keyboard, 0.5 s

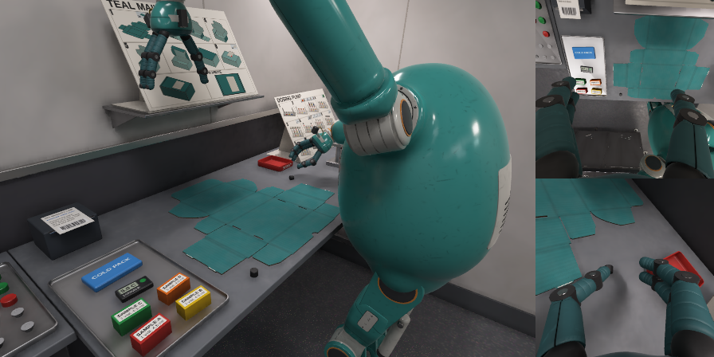R 113 393 1130, -80 59 -12, -36 -32 87, 40, tips 0 -29 145, 12 28 147, -12 28 147. L -196 63 716, -1 100 0, 62 1 78, 126, tips 0 75 145, 12 -74 147, -12 -74 147. Base. Camera 461, 0 38 92, 100 0 0

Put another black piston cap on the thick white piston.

R> a9 r1 s9 i2 e3 l19 x6 thumb 0 2 0 index 0 -3 0 middle 0 -3 0
